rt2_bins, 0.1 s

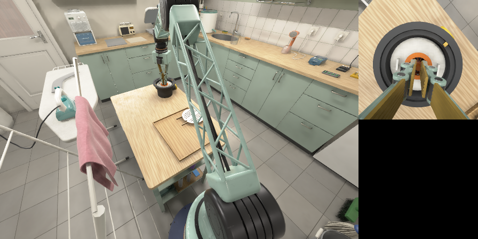R 987 -262 124, 0 0 -100, -78 -62 0, 10. Camera 50 167 687, 60 -37 -71, -53 -85 0

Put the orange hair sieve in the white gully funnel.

0 128 128 127 128 128 128 254
